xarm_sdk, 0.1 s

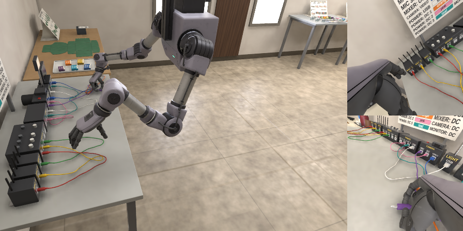R 423 -509 11, -20 28 -94, 90 42 -6, 0, tips 14 34 108, 21 54 109, 5 45 64, -12 43 57, -28 40 52. L 521 322 263, 0 0 -100, -100 0 0, 96, tips 15 12 123, 26 -106 124, 5 -106 125, -16 -106 122, -40 -102 103. Base. Camera 499 1098 897, -32 -76 -57, -94 35 6
right.set_servo_cartesian([422.9, -508.9, 11.5, -176.3, -19.9, 113.8])
right.set_gripper_position(0)
right.move_thumb(13.8, 34.4, 107.9)
right.move_index(21.5, 53.8, 109.2)
right.move_middle(5.0, 44.7, 64.5)
right.move_ring(-11.7, 42.5, 56.9)
right.move_little(-27.6, 39.7, 51.9)
left.set_servo_cartesian([521.3, 321.7, 262.9, -180.0, 0.0, -90.0])
left.set_gripper_position(850)
left.move_thumb(15.1, 12.0, 123.1)
left.move_index(25.9, -105.5, 124.4)
left.move_middle(5.0, -106.3, 125.3)
left.move_ring(-16.1, -106.3, 121.7)
left.move_little(-39.7, -102.1, 103.1)
base.move(0.0, 0.0, 0.0)

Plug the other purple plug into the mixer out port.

right.set_servo_cartesian([422.9, -508.8, 19.5, -176.3, -20.0, 113.8])
right.move_thumb(17.0, 42.2, 104.9)
right.move_index(21.5, 46.7, 105.1)
right.move_middle(5.0, 45.3, 62.3)
right.move_ring(-11.7, 43.3, 55.6)
right.move_little(-27.6, 40.5, 50.5)
left.set_servo_cartesian([521.2, 321.7, 262.8, -180.0, 0.0, -90.0])
left.move_thumb(15.0, 12.0, 123.1)
left.move_index(25.9, -105.4, 124.4)
left.move_middle(5.0, -106.2, 125.3)
left.move_little(-39.7, -102.0, 103.2)
base.move(0.1, 0.0, 0.0)
